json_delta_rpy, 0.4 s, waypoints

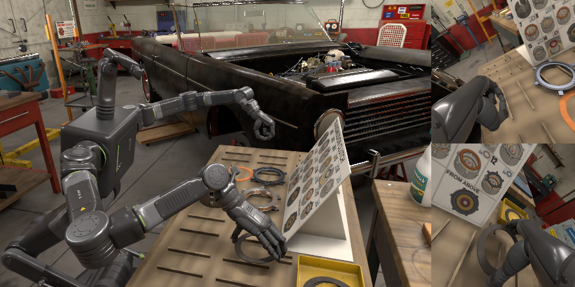R 612 -355 63, 7 -2 -100, 94 -33 7, 96, tips 15 -17 120, 21 113 120, 4 114 121, -12 109 121, -28 107 101. L 649 279 94, -4 -24 -97, -99 16 0, 0, tips 17 -41 106, 20 -50 107, 7 -44 68, -10 -42 60, -22 -41 54. Base. Camera 589 -1014 642, -11 91 -40, 99 11 -3

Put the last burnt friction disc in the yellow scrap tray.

{"right": {"position": {"x": 29.3, "y": -54.3, "z": 11.5}, "rotation": {"roll": -0.9, "pitch": -2.2, "yaw": -4.6}, "thumb": {"thumb_x": 0.0, "thumb_y": 0.9, "thumb_z": -0.2}, "index": {"index_x": -0.1, "index_y": -1.4, "index_z": 0.4}, "middle": {"middle_x": 0.1, "middle_y": -1.4, "middle_z": 0.6}, "ring": {"ring_x": 0.0, "ring_y": -0.3, "ring_z": 0.1}, "little": {"little_x": 0.0, "little_y": 0.3, "little_z": -0.5}}, "left": {"position": {"x": -0.1, "y": 0.0, "z": 0.1}, "thumb": {"thumb_x": 0.8, "thumb_y": -2.4, "thumb_z": -1.2}, "index": {"index_x": 0.2, "index_y": 1.5, "index_z": -0.7}, "middle": {"middle_x": 0.0, "middle_y": 0.4, "middle_z": -0.6}, "ring": {"ring_x": 0.0, "ring_y": 0.0, "ring_z": -0.6}, "little": {"little_x": 0.3, "little_y": 0.0, "little_z": -0.7}}, "base": {"forward": 0.0, "left": -0.1, "turn_left": 0.0}}
